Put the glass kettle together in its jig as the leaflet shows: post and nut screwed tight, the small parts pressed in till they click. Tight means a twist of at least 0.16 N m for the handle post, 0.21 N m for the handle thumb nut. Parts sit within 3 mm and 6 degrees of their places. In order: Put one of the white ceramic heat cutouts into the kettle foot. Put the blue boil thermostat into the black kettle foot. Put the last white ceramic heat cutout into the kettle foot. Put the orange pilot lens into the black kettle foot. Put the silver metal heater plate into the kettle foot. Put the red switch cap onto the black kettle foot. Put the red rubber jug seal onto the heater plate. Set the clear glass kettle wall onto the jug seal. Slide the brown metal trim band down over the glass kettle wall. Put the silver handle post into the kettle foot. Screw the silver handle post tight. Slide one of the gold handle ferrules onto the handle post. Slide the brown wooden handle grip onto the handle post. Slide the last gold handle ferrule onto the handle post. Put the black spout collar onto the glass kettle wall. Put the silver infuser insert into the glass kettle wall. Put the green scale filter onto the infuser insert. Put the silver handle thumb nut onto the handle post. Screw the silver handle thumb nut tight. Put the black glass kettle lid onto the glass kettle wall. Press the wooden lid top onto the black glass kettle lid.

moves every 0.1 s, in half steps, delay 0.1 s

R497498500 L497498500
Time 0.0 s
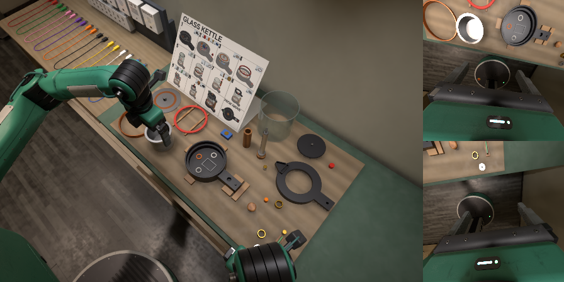C559 R516664261500600500576500435110e529649178 L451663357500600500576500435110e369643383

B504500500
B513500500
B524500500
B535500500
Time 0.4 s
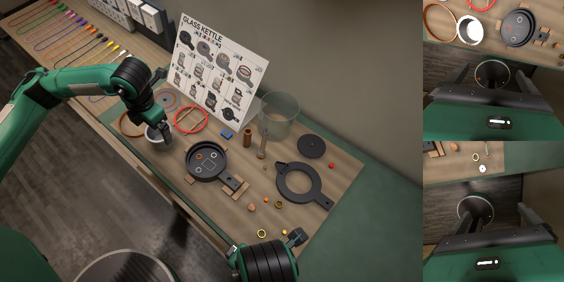C559 R519664265500600500576500435110e533649182 L454663360500600500576500435110e372643387

B545500500
B550500500
B552500500
B550500500
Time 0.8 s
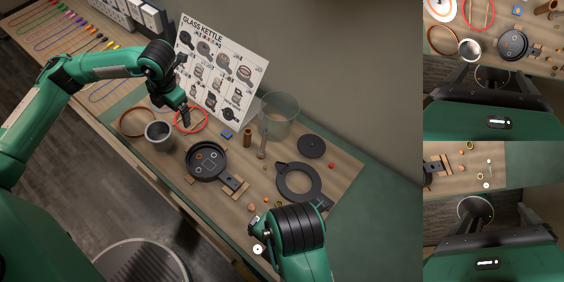C559 R533664281499600500576500435110e546649198 L468664377499600500576500435110e386643403

B546500500
B538500500
B526500500
B514500500
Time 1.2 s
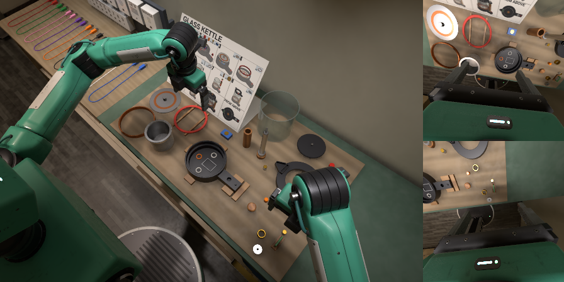C559 R544664294499600500576500435110e556649210 L478664389499600499576500435110e396643415

hold
hold
hold
L500502503
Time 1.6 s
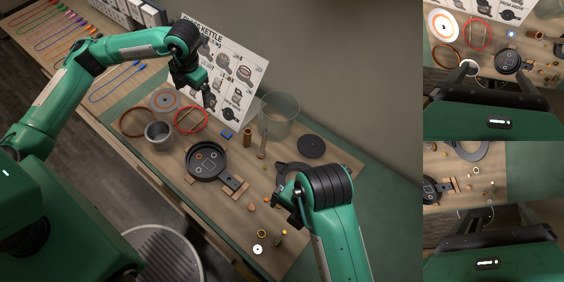C559 R544664293500600500576500435110e557649211 L478663389500600500576500435110e397643416

hold
R497498500
hold
hold
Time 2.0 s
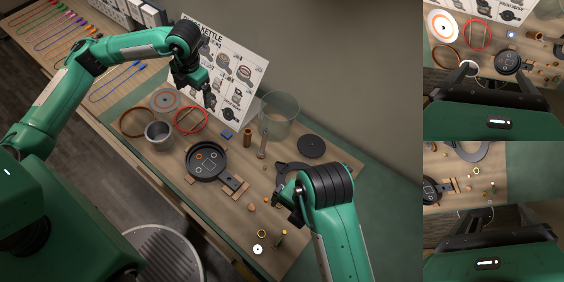C559 R544664294500600500576500435110e557649211 L479663389500600500576500435110e397643416

hold
hold
R499506501500500500495 L500502500500496500500e500496500
R497518503500500500480 L500506500500492500495e497488500
R502536504e497494489 L506510500500484500500e494480500
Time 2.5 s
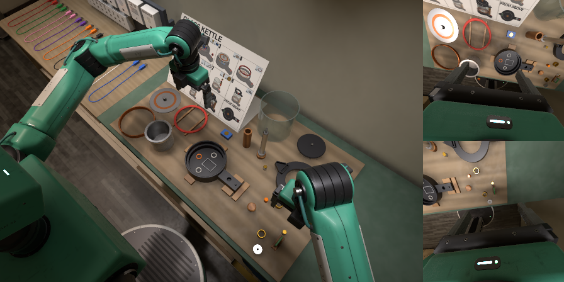C559 R544665294500600500576500435095e557649210 L479664389499600500578500437107e396642416

R506552508500500500478e495494485 L511514500500476500494e500474497
R509568511 L514518500500470500500e501472496
R509582514500500500478 L517522500501468499494e501474496
R507584513 L517524502501466499500e504474496
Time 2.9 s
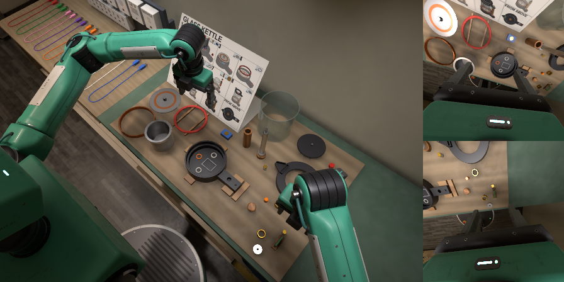C559 R546678296499600500576500435057e556650208 L482668389499600500588501452093e396636415

R506582511501500499486 L516524504499464499495e504476496
R506578508 L514524502499464499500e510488495
R506574508501500499497 L516522501500464500494
R502564507 L517524500500464500500
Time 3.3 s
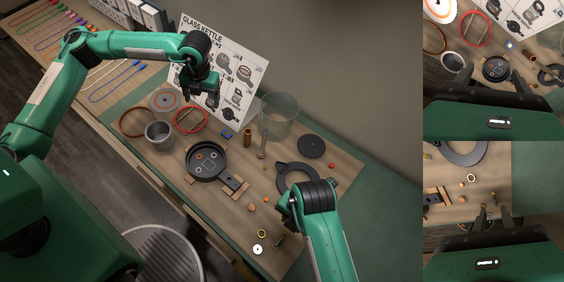C559 R548696298500600500576500435030e555654206 L486673390500600500597500477082e398633414

R500556506 L518526501500464500495
R497544503 L518524501501466499500
R497538500500500500500 L518522501501466499494
R497524500 L516522501499466499500
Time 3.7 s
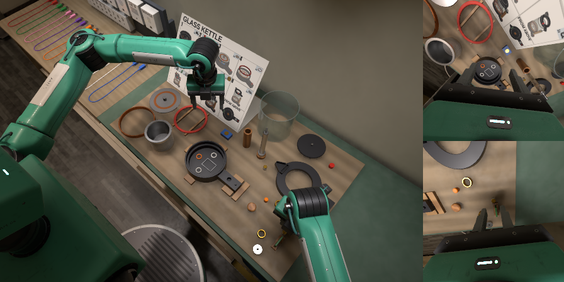C559 R548708299500600500576500435030e555657206 L491679390500600500600500503071e402635413

R497512500 L516524501499464499495
R499504501 L517526502501464499500
L518526501501464499494
L517524500500464500500
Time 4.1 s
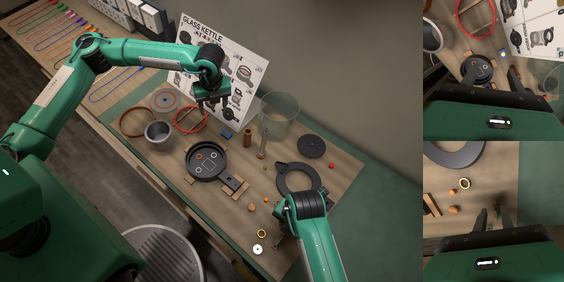C559 R548711299500600500576500435030e555658207 L495684391500600500596500530060e405638412

L517524500500464500495
L517526502500466500500
L517526502500466500494
L517526502501466499500
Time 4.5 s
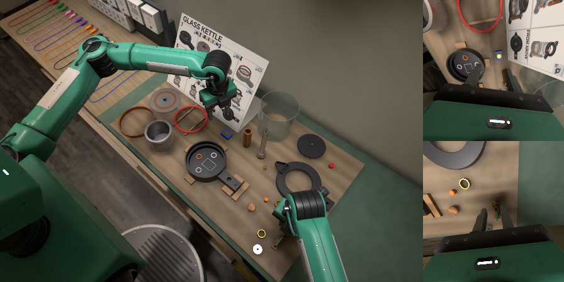C559 R548711299500600500576500435030e555658206 L499690391499600499585501553049e409640411

L518526501501466499500
L516532501501472499500
L511538500500480500500
L504544501500488500500
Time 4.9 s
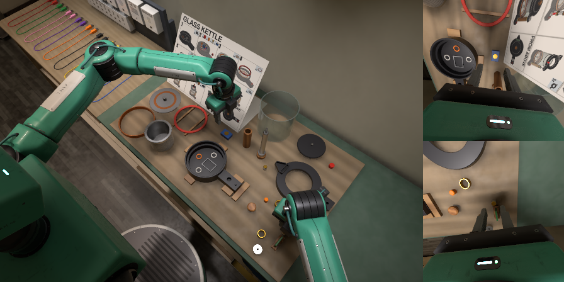C559 R548711299500600500576500435030e555658206 L503697391500600500570500571049e412644409

L503548503499494499503
L500546503
L501542501501500499496
L500528500
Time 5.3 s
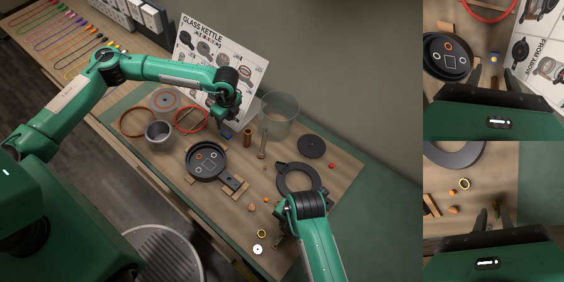C559 R548711299500600500576500435030e555658206 L504707392500600499567501574052e413649409

L497516500
L497504500
hold
hold
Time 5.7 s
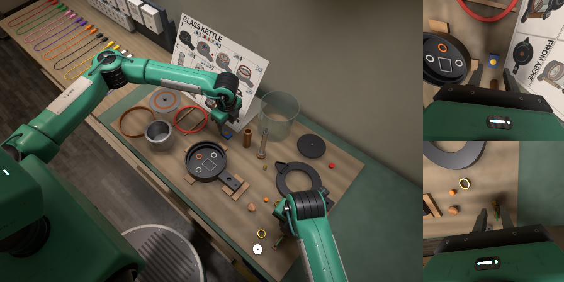C559 R548711299500600500576500435030e555658206 L505711392500600500567500574046e413650409

hold
L497498500
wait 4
R496496499 L496496502
hold
R496496499 L496496499
hold
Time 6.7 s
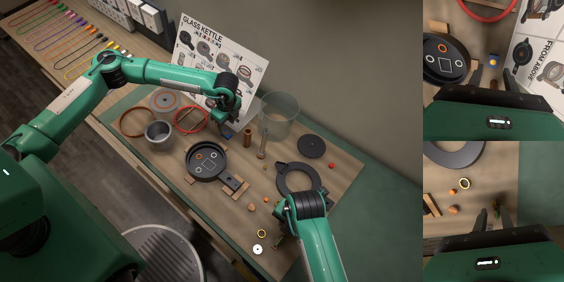C559 R548711299500600500576500435030e555658206 L504710392500600500567500574046e413650409

hold
R497500500 L497502500
R499504501500500500503 L497506500500500500503
R497512500 L497512500
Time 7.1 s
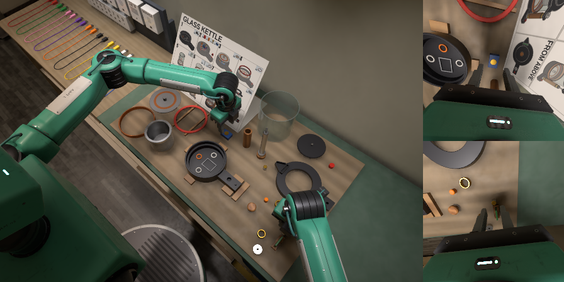C559 R548711299500600500576500435031e555658206 L504711392500600500567500574046e413650409

R497518500500500500495 L499518499500500500494
R496524499 L497526500
R496530499500500500494 L496530502
R496532499 L494534500
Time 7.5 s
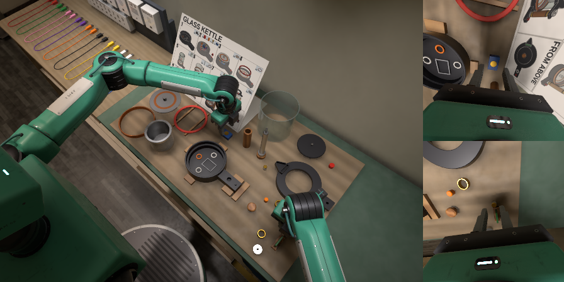C559 R548716299499600500576500435027e555659206 L504715392500600500567500574044e413653409

R499532499 L496532499499500499497
R500526500 L497528497500500500507
R499522499 L499522499500500500500
R497514500 L499514499
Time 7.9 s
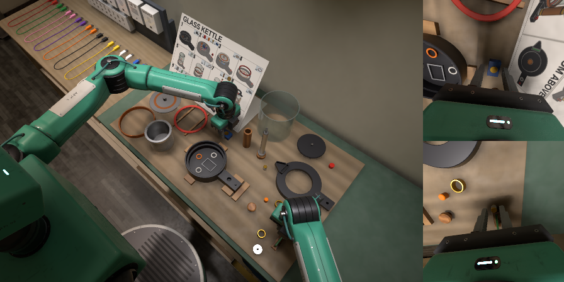C559 R548722299499600500576500435027e555661206 L504722392500600500567500574041e413657409

R497508500500500500503 L499508499
hold
R499498499501500499496
L497498500
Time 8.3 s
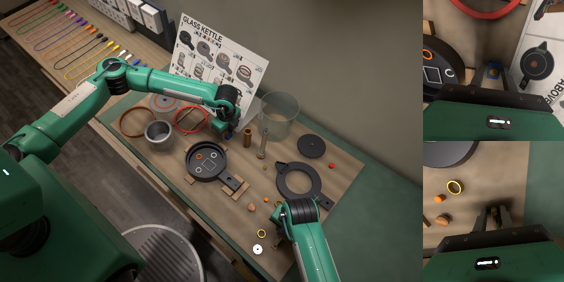C559 R548724299499600500576500435030e555661206 L504724392500600500567500574041e413657409

hold
hold
R497498500
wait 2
R497498500500500500474 L497498500500500500460
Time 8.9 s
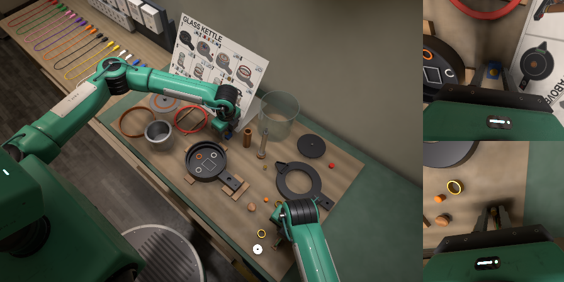C559 R548724299500600500576500435026e555661206 L504724392500600500567500574041e413657409

hold
hold
hold
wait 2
R497492500 L497490497
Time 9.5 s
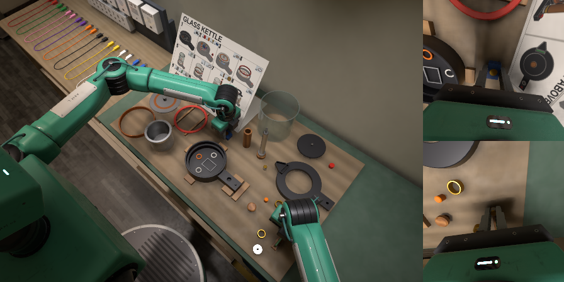C559 R548724299500600500576501435012e555661206 L504724392500600500567500574027e413657409

R497486500 L497482497
R497478500 L496468499
R499470501 L494456497
R499460501 L493448490
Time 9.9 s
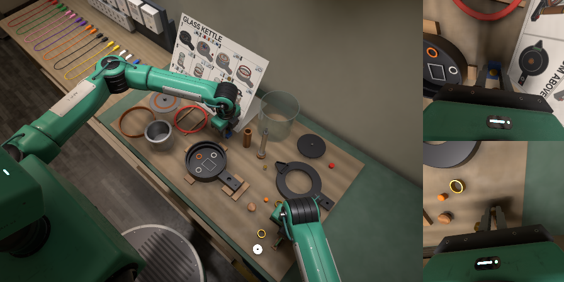C559 R548720299500600500576501435012e555660206 L504718391500600500567500574027e413654409

R496456502 L490450482
R490460505 L481458465e497474503
R483468509 L472470448
R476476516499502499500 L463484432
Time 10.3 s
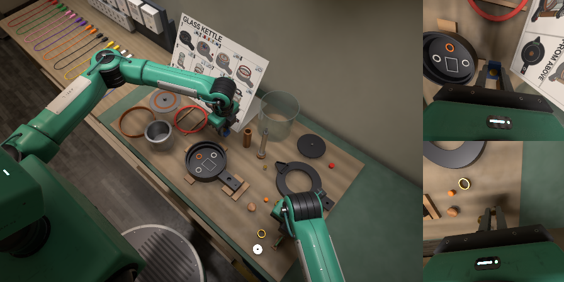C559 R547712300500600500576501435012e555659207 L501710384500600500567500574027e411649410

R469482521 L457494418
R465486525e511498535 L457500415
R463488525500502500500 L457500418
R463490525 L461506430
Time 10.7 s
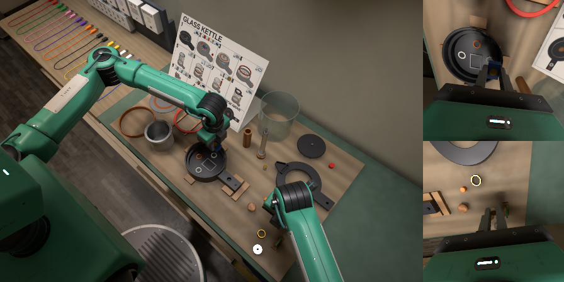C559 R540709305500600500575500434012e557659214 L492709367500600500567500574027e410648411

R463490525 L469516449
R461488527501502501500 L481526468
R461488527 L490534485
R467492524500502500500 L494536495
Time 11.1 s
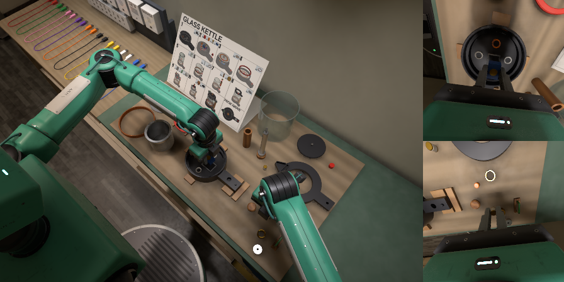C559 R533708311500600500574501433012e559660222 L488715359500600500567500574027e410651410

R472492521 L497532497
R479494513 L497522500
R487494507 L497514500
R492496503
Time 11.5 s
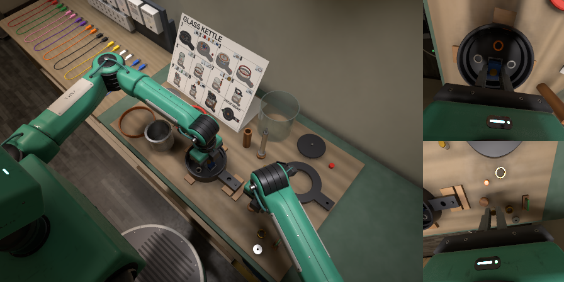C559 R528707314500600500574500433012e560661227 L488720359500600500567500574027e410655410

hold
L497498500
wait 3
L499500501
L499502501
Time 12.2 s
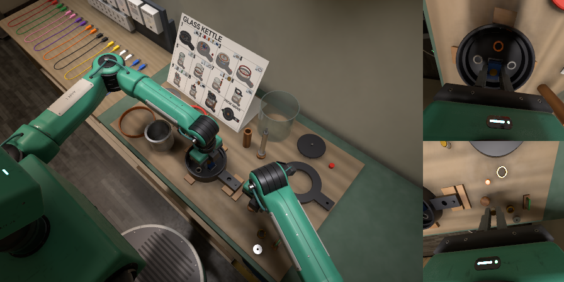C559 R528707314500600500574500433012e560661227 L488721359500600500567500574027e410655410

L499502501
L500502500
L499502499
L499504499
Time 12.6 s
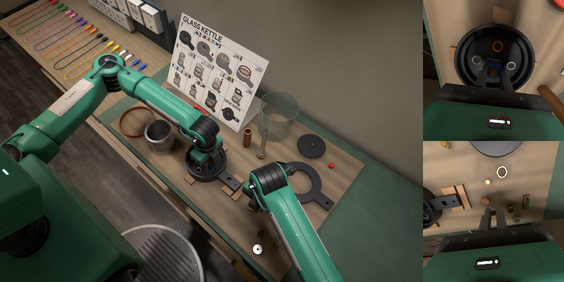C559 R528707314500600500574500433012e560661227 L488721359500600500567500574027e411655410

L497502500
L497502500
L497502500
L497502500
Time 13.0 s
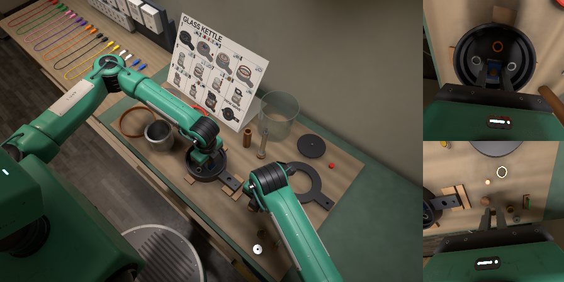C559 R528707314500600500574500433012e560661227 L488723359500600500567500574027e411656410

L499502499
L499502499
L497504500
hold
L497498500
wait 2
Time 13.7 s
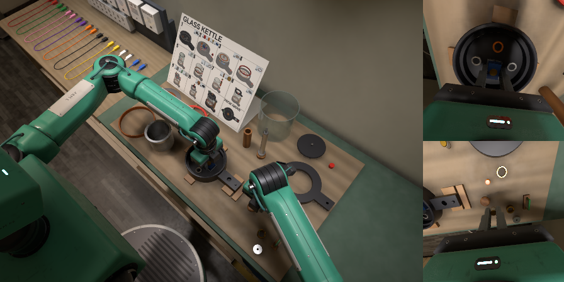C559 R528707314500600500574500433012e560661227 L488723359500600500567500574027e411656410

hold
hold
hold
L499496499
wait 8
L497496500500500500514
L497498500500500500511
hold
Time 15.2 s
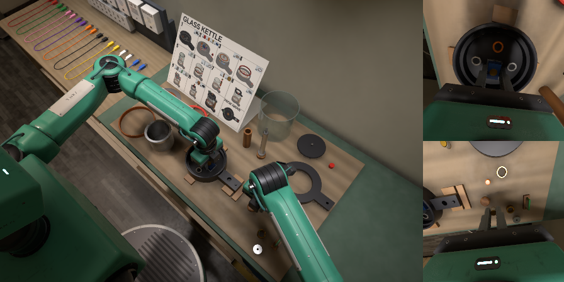C559 R528707314500600500574500433012e560661227 L488723359500600500567500574038e411656410

hold
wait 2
L497492500
L497484500
L496468499
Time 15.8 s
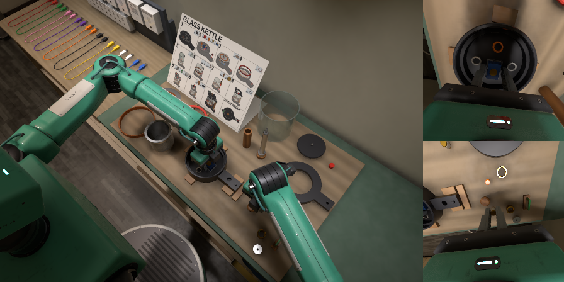C559 R528707314500600500574500433012e560661227 L488722359500600500567501574038e411655410

L496456499
L496444502
L496440504
L491444516
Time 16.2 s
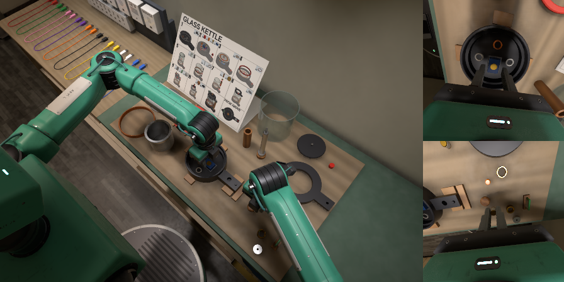C559 R528707314500600500574500433012e560661227 L488712359500600500567500574038e410650411

R496498502 L482456530
R490498505 L469470548
R482498513 L455482562
R470498523 L447490576
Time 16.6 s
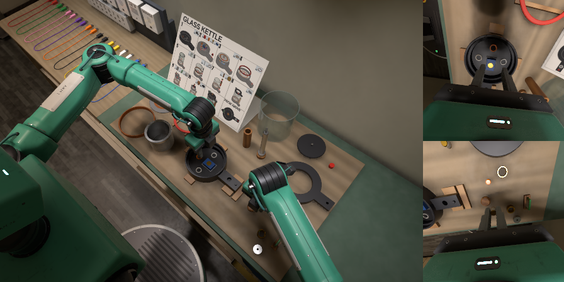C559 R527707315500600500574500433012e560661229 L483704367500600500567500574038e400646415

R457500534 L444496582
R443502543 L446500584
R435500549 L446498584500500500503
R433498550 L446494584e425494512
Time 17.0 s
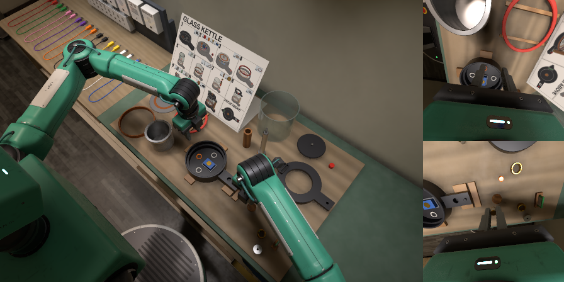C559 R518707323500600500574500433012e560664243 L472704385500600499567501574038e383647419

R435498551e491508588 L444494582501500499495
R435498551e485504588 L443494584
R434498553e481504587 L444494585500500500496
R433500550 L447498582
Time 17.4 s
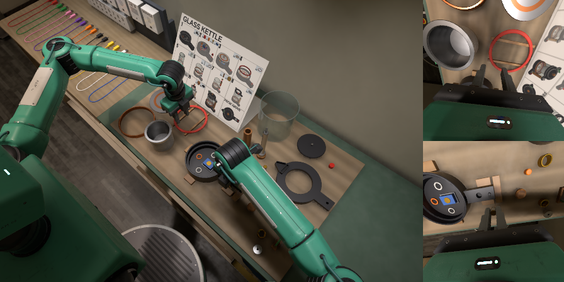C559 R504707334500600500574500433012e557665262 L460703403501600500568500574035e367645421

R435500549 L449498581
R435498549 L449496584
R433500550 L447496585
R438502548 L447500579501500501503
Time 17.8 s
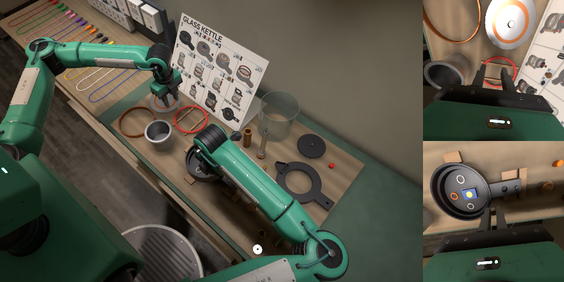C559 R490707345500600500574500433012e551666280 L449702421501600499568500574035e354646420

R443506543 L450504571
R458516532 L462514558501500501496
R471526522 L474522545
R486536509 L487528529
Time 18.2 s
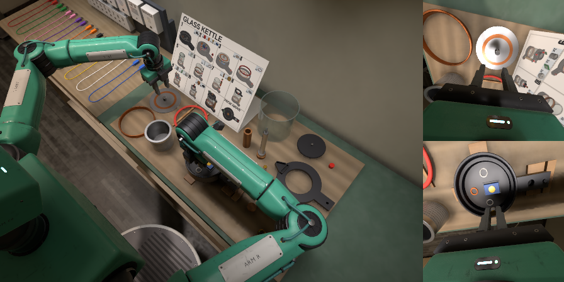C559 R479710354500600500574500433012e545669291 L440705436500600499568501574034e348648419

R494540500 L495528514
R500536497 L497520506
R499530499 L499512501
R500522497
